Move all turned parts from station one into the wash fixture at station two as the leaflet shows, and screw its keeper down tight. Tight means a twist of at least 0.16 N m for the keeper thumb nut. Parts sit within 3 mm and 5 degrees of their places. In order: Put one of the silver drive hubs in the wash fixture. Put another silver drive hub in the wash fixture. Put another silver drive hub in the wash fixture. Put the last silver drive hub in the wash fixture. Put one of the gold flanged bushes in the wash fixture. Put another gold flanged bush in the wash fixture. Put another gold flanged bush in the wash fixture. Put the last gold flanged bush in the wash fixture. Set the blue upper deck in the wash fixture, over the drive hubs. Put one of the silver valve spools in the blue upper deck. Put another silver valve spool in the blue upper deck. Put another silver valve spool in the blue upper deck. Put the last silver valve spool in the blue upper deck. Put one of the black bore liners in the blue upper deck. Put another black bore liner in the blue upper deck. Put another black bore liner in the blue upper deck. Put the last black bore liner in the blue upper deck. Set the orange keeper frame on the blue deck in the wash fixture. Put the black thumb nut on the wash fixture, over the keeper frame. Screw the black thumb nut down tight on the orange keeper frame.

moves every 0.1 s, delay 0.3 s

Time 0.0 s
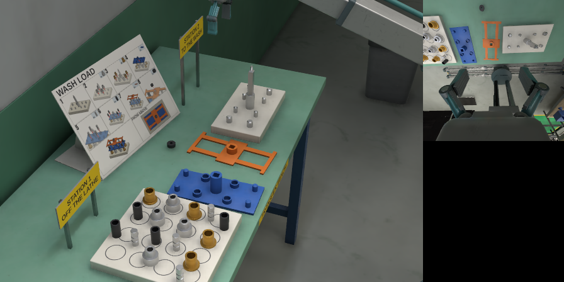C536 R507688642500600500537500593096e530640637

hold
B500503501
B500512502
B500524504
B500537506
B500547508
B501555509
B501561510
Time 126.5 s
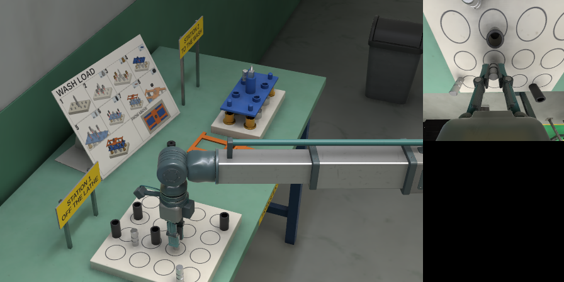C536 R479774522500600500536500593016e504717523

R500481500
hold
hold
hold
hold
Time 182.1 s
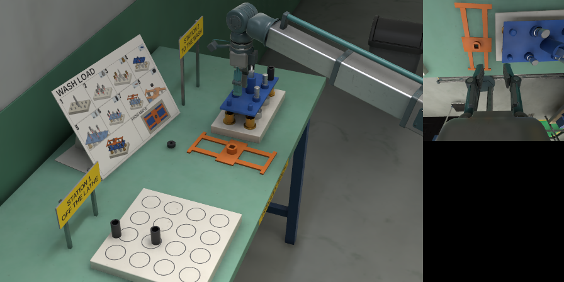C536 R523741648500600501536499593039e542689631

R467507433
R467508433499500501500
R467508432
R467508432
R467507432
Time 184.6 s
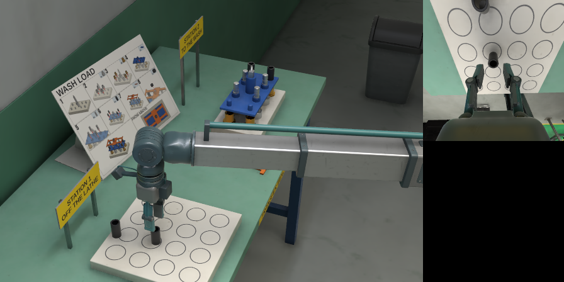C536 R466766529500600500536500593039e491710528

R501507501
R501514501
R501521501
R500525501
R500523501
R500518500
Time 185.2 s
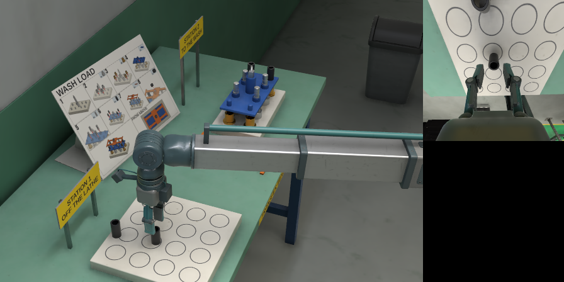C536 R466767528500600500536500593039e491712528

R500510500
R500505500
hold
R500501500500500500461
hold
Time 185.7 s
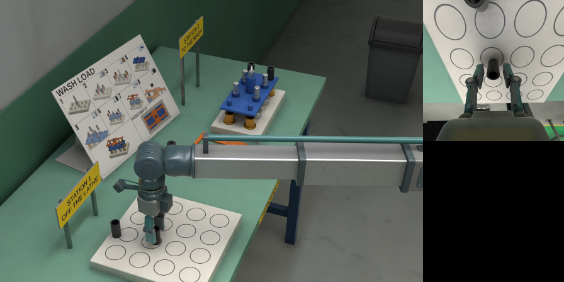C536 R466776529500600500536500593039e491719529

hold
hold
hold
hold
R500499500
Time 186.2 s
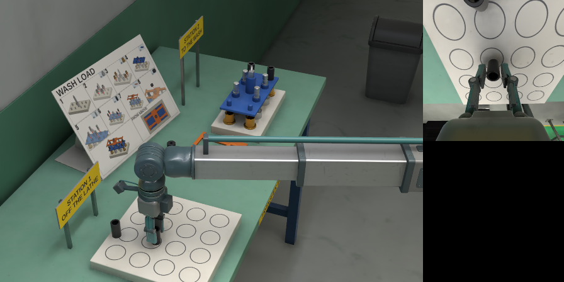C536 R466776529500600500536500593025e491720528

R500492500
R500483500
R500470500
R500462500
R500463500
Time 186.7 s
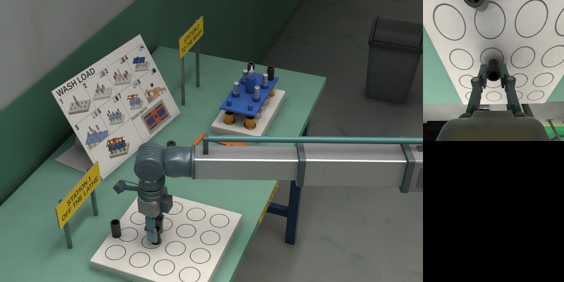C536 R466776529500600500536500593024e491719528

R501470500
R500481500
hold
R500497500
hold
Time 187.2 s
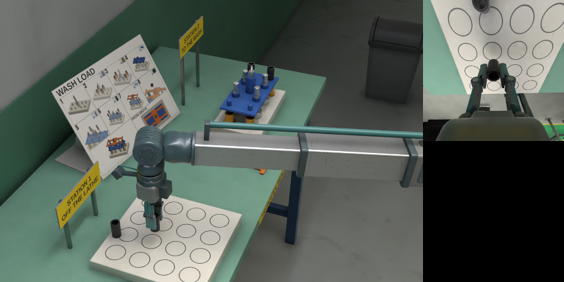C536 R466764529500600500536500593024e491708528

hold
R502493505
R505487512
R511485529
R517486544
R522490558
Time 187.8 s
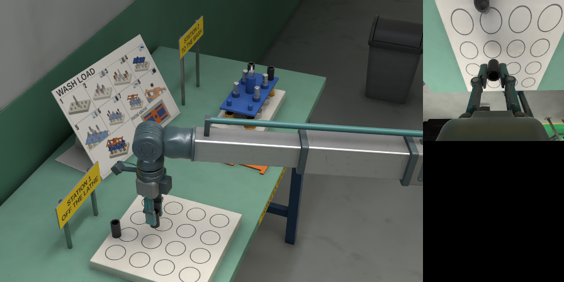C536 R466761529500600500536500593024e491706529

R525492566
R527493571
R528494572
R528494573
R528494572
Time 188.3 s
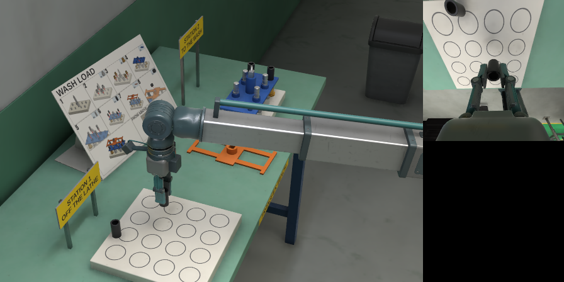C536 R472756546500600499536501593024e497702544

R528493573
R527493572
R527493573
R528493572
R528494573
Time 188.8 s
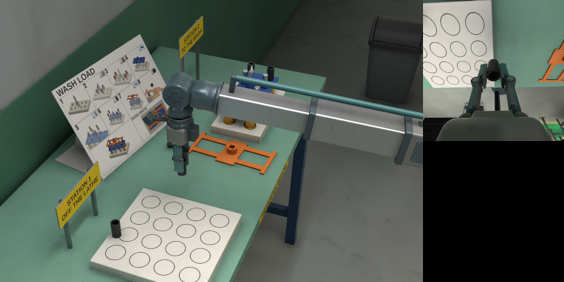C536 R482754574500600499536501593024e507700569

R528494572
R528494573
R528494573
R528493573
R528493572
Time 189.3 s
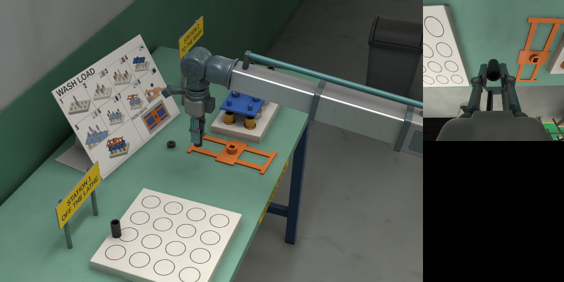C536 R493752603500600499536501593024e516697594

R528494572
R528494572
R527494573
R527495572
R525499567
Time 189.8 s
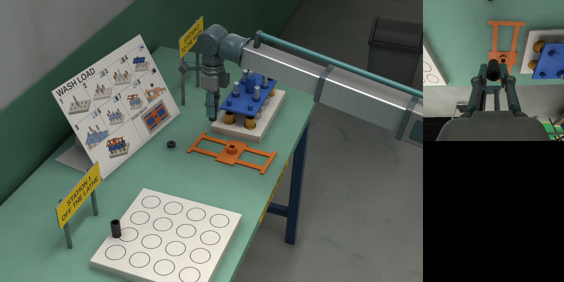C536 R503749632500600499536501593024e525695620

R523506558
R516515542
R510523526
R505524512
R502521505
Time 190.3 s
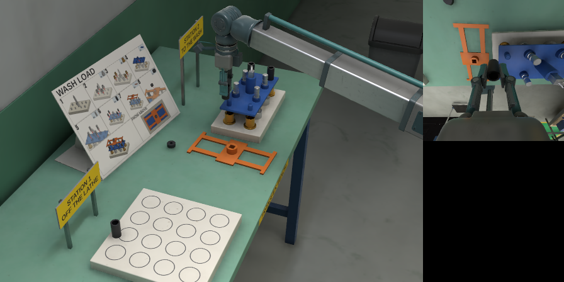C536 R513748659500600499536501593024e533694645

R501517502
R501515500
R501514499
R501512499
R501508500
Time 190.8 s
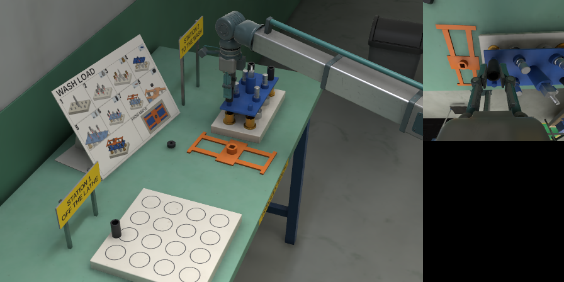C536 R516756666500600500536500593024e535702650

R500504500
R500502500
hold
hold
R500501500500500500510
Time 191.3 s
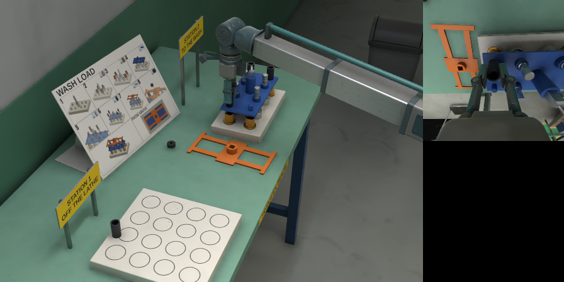C536 R516761666500600500536500593024e536705650

hold
hold
hold
hold
hold
R500495500
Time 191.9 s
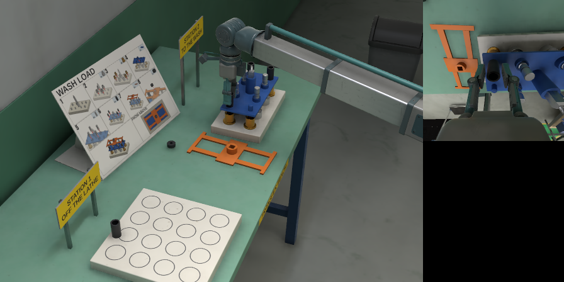C536 R516761666500600500536500593034e535706650

R500487500
R499477499
R498471497
R493473488
R485481475
R476491461
R469499448
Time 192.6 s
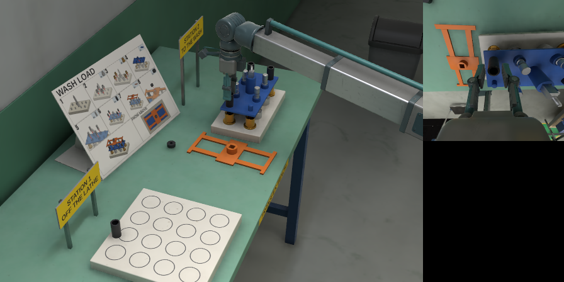C536 R516755665500600500536500593034e535701650

R465503441
R462506437
R461506435500500500505
R461507435
R461506435
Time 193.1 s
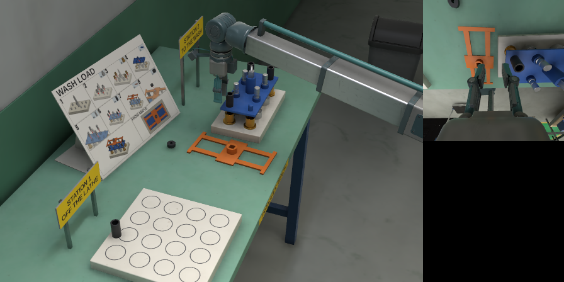C536 R507751651500600500536500593034e528697637

R461507435
R461507435
R461507435
R461507435
R461507435
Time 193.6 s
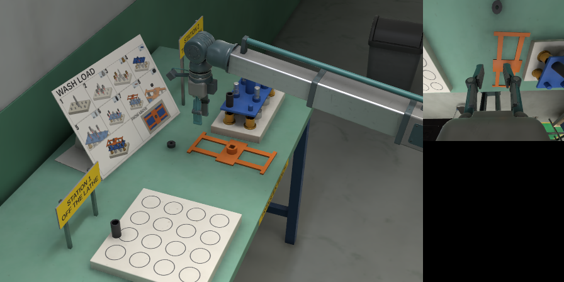C536 R494754627500600500536500593039e514699614

R461507435
R461506435
R461506435
R461506435
R461507435
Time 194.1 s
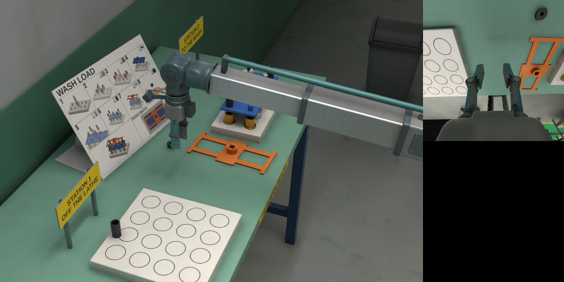C536 R477757599500600500536500593039e500702591

R461507435
R461507435
R461506435
R461506435
R461506435
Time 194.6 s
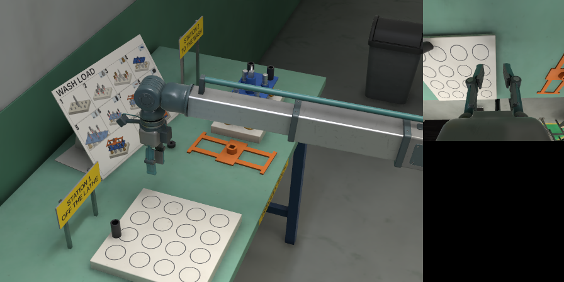C536 R462759573500600500536500593039e486704568

R463508437
R466510442
R473512454
R482514469
R490512483
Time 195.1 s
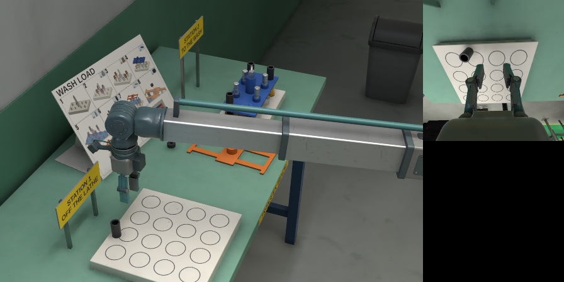C536 R447762548500600500536500593039e471706545

R495508492
R498504497
hold
hold
hold
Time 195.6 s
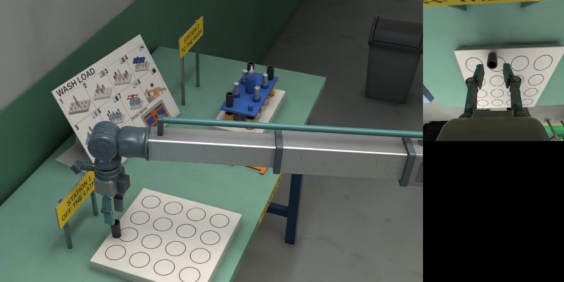C536 R440766535500600500536500593039e464710534

R500507500
R500514500
R500521500
R500525500
R500523500
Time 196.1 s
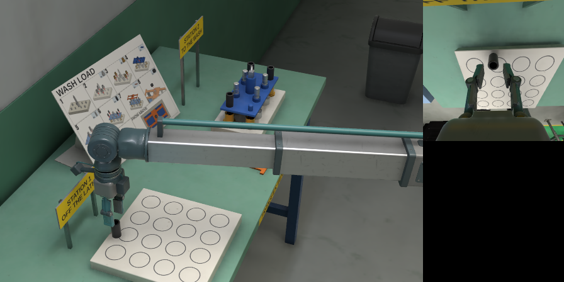C536 R439768535500600500536500593039e464711534

R500518500
hold
R500505500
hold
R500501500500500500461
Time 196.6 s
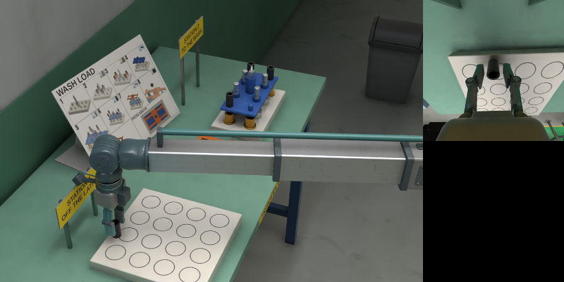C536 R439776535500600500536500593039e464718534

hold
hold
hold
hold
hold
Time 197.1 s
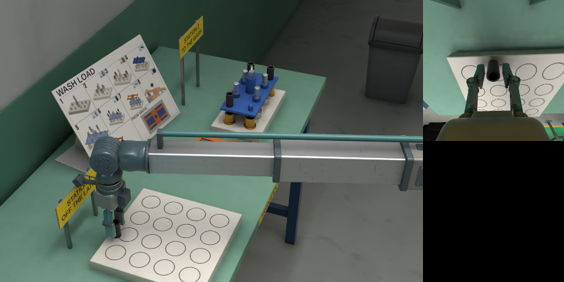C536 R439777535500600500536500593031e464720534

R500499500
R500492500
R500484500
R500478500
R500478500
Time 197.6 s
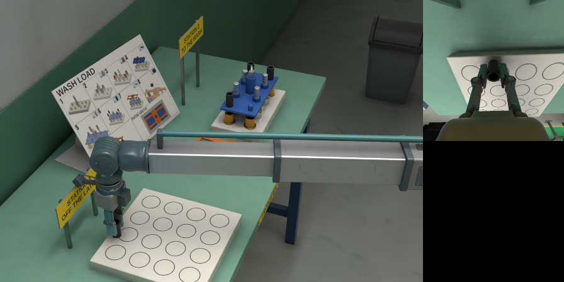C536 R439777535500600500536500593024e464720534

R500484500
hold
hold
hold
hold
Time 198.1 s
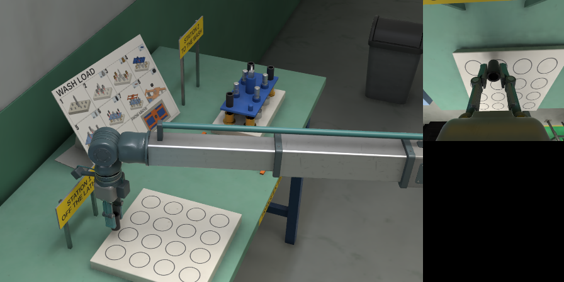C536 R439770535500600500536500593024e464714534

R503493504
R508487510
R518483524
R529484537
R538487549
R543488556
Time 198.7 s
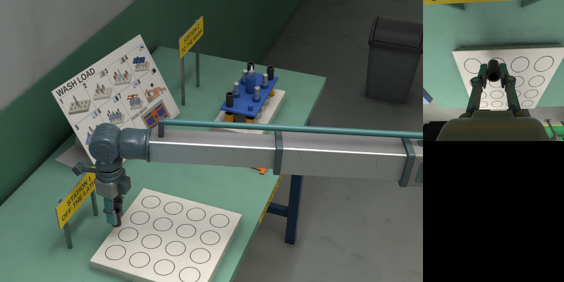C536 R440767537500600500536500593024e465712535

R546489558
R546490560
R547491560
R547491561
R547491561
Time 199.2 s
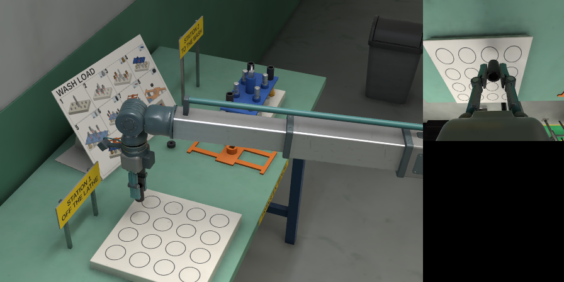C536 R455762556500600500536500593024e478707551

R547490561
R547490560
R547490560
R547490560
R547490561
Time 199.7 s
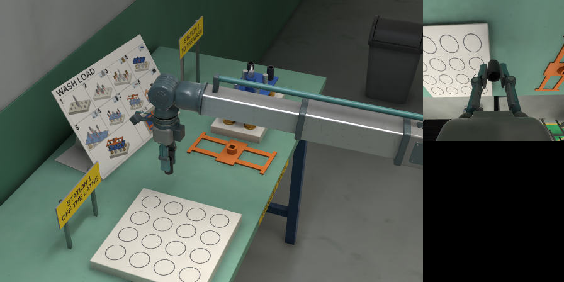C536 R473758581500600500536501593024e496704573

R547491561
R546491561
R546490560
R546490560
R547490560
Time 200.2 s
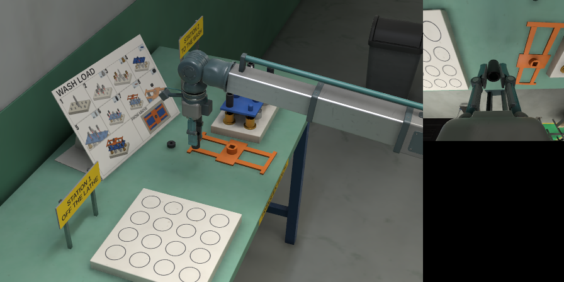C536 R492755605500600500536501593024e513701594

R547490560
R547490561
R547490561
R547491561
R546492559501500500500
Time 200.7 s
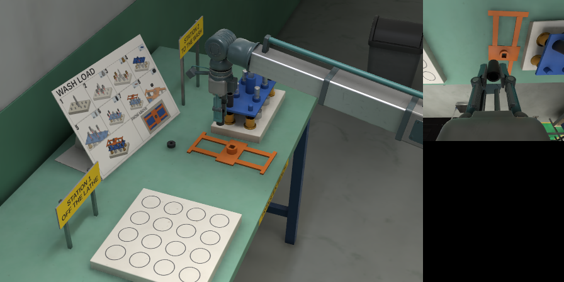C536 R510751629500600500536500593024e530697615

R543497554
R537504547
R526514534
R516522521
R507523510
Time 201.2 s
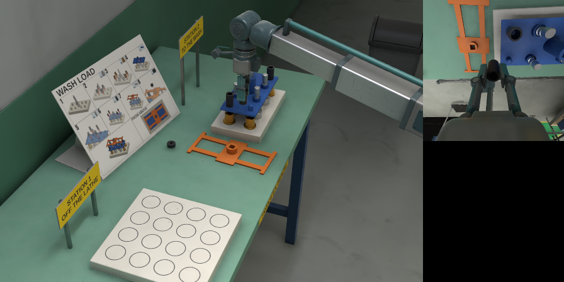C536 R527748652499600500536500593024e546695635

R503521504
R501517501
R500515500
R500514500
R500512500
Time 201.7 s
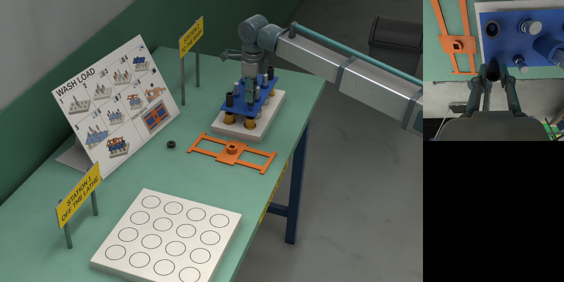C536 R532756659500600500536500593024e552701643

R500508500
R500504500
hold
hold
R500501500500500500510
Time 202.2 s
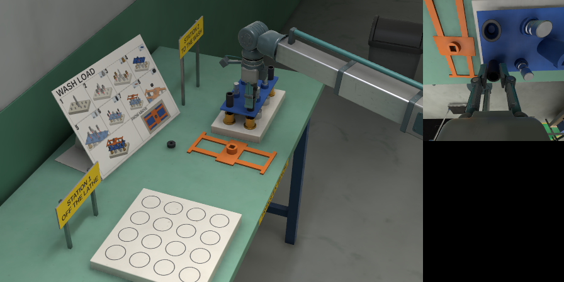C536 R532761659500600500536500593024e552706643

hold
hold
R500500500
R500498500
R500491500
R500483500
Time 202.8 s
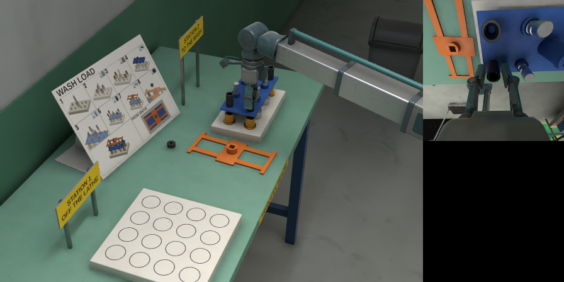C536 R532761659500600500536500593034e552706643

R499475498
R498471495500499500500
R494476489500496500500
R491484484500491500500
R489492481500485500500
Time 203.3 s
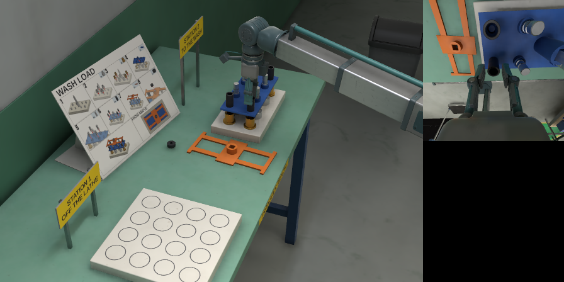C536 R532757659500600501536500593034e552702643

R488498480500480500514
R488501480500477500500
R488502480500475500500
R488503480500474500500
R489503480500474500500
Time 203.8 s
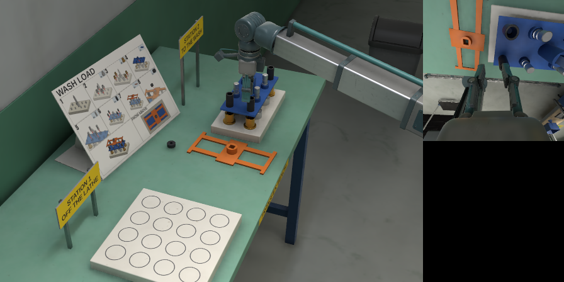C536 R529751653499600501520500598034e549697638

R489503480500475500500
R489504480500475500500
R488506481500475499500
R489509482500475499500
R490511484500475500500
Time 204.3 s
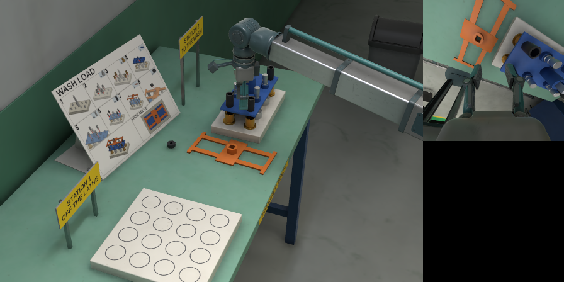C536 R524752645499600501486499599048e545698631

R491514485500475500500
R492516487500475500500
R493519488500476500500
R493526489500483500500
R494534489
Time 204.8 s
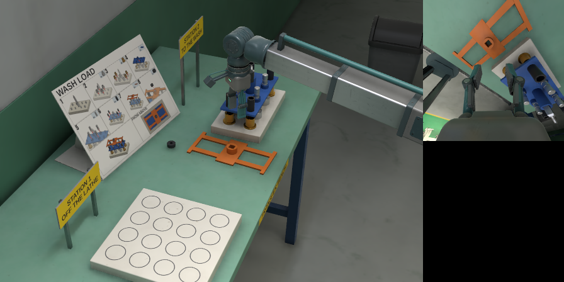C536 R520756638500600500453500588048e541701624

R495543491
R496547493
R498541495
R498531498
R499518499
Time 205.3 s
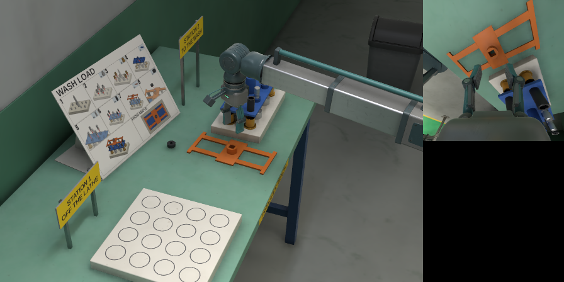C536 R518766634500600501438500578048e539710621

hold
hold
hold
hold
R501506500
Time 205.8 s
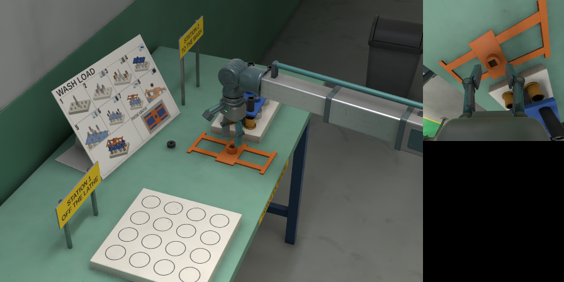C536 R517778633500600500438500578048e539721619

R501513500
R501519500
R500521500
R500519500
R500516500
R500510500
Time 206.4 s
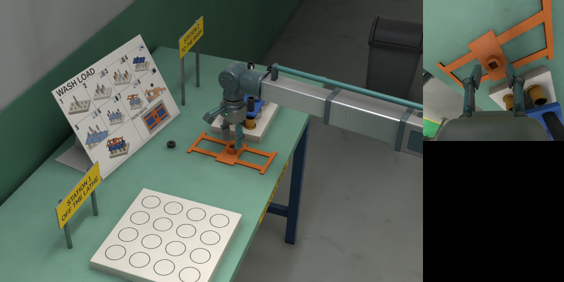C536 R518780633500600500438500578048e539723619

hold
hold
R500501500500500500460
R500500500499500500460
R500500500499500500460
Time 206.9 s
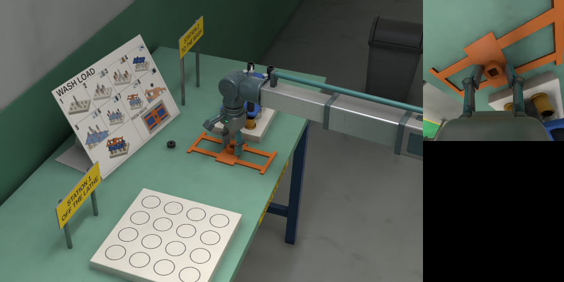C536 R518787633500600500438500578048e539728619

R500500500500500500460
R500500500500500500466
hold
R500499500
R500492500
